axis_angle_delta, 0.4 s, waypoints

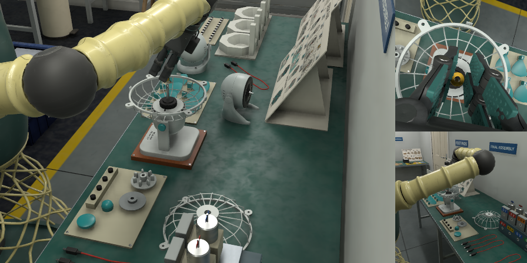R 591 73 245, -46 5 -89, 11 99 -1, 19. Base. Camera 858 -1041 844, -13 81 -57, 99 15 -1

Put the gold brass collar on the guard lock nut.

position: 0.2 0.3 -0.5; rotation: 0.53 -0.72 -0.45 0.3; gripper: 0.0
base: 0.0 0.0 0.0
